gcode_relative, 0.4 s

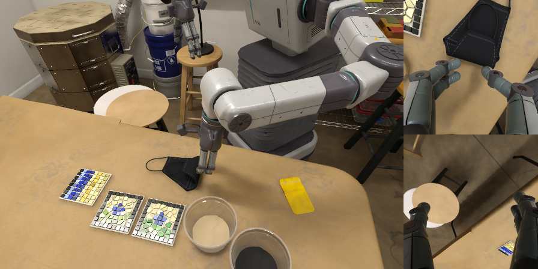R 562 58 964, 0 0 -100, 0 100 0, 126, tips 0 -75 146, 12 74 147, -12 74 147. L 699 414 800, 17 -11 -98, -46 -89 2, 32, tips 0 25 146, 12 -23 147, -12 -24 147. Camera 883 790 1310, -32 -64 -70, -88 48 -5

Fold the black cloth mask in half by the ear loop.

T1 G91 G1 X0.0 Y0.2 Z0.0
T2 G91 G1 X6.7 Y-5.5 Z-23.1 A-0.1 B-0.2 C0.2 S31.7
